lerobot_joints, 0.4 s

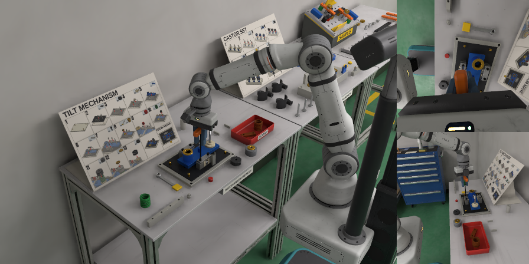R joints -29 15 103 0 62 110, 485 235 140, 1 0 -100, 99 15 1, 17. Torso joints 404. Camera -320 1263 1081, 51 -64 -57, -78 -62 0
{"j1.pos": -28.9, "j2.pos": 14.8, "j3.pos": 102.8, "j4.pos": -0.1, "j5.pos": 62.0, "j6.pos": 110.1, "grip.pos": 16, "t1.pos": 403.8}

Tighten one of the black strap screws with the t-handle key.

{"j1.pos": -28.9, "j2.pos": 15.2, "j3.pos": 103.4, "j4.pos": 0.0, "j5.pos": 60.9, "j6.pos": 99.1, "grip.pos": 0, "t1.pos": 403.8}
